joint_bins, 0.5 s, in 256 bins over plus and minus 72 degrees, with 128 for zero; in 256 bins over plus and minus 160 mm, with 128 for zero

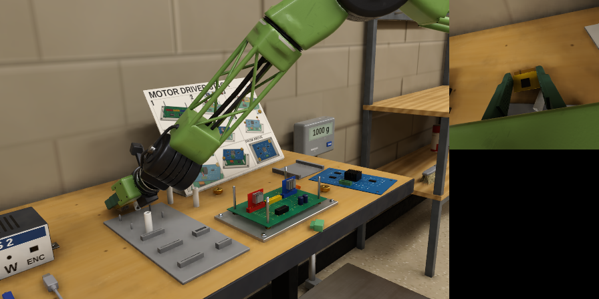R joints -15 68 69 -113 27 -48, 1230 206 823, 82 -22 -53, -25 -97 1, 45. Torso joints 662. Base. Camera 649 840 1157, 41 -88 -26, -91 -41 -5

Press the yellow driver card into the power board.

128 127 128 130 128 126 86 128 128 128 128
